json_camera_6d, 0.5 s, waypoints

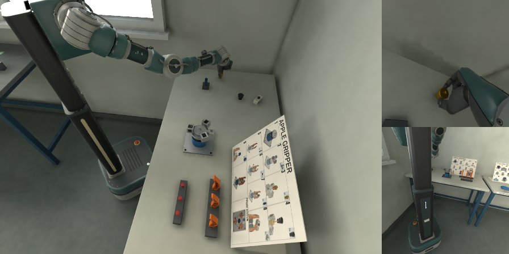R 184 -329 1275, 1 61 79, 39 -73 56, 14, tips 15 25 124, 15 64 125, 7 45 63, -10 42 56, -22 42 52. Base. Camera 1653, -1 -61 -79
{"arm": {"position": [0.184, -0.329, 1.275], "rotation": [-0.921, -0.307, 0.242, 0.391, -0.732, 0.558], "gripper": 0.014, "thumb": [0.015, 0.025, 0.124], "index": [0.015, 0.064, 0.125], "middle": [0.007, 0.045, 0.063], "ring": [-0.010, 0.042, 0.056], "little": [-0.022, 0.042, 0.052]}, "base": [0.000, 0.000, 0.000]}

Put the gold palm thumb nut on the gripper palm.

{"arm": {"position": [0.145, -0.309, 1.100], "rotation": [-1.000, 0.008, 0.001, -0.006, -0.794, 0.608], "gripper": 0.000, "thumb": [0.017, 0.041, 0.119], "index": [0.018, 0.047, 0.120], "middle": [0.007, 0.044, 0.063], "ring": [-0.010, 0.042, 0.056], "little": [-0.021, 0.042, 0.052]}, "base": [0.000, 0.000, 0.000]}
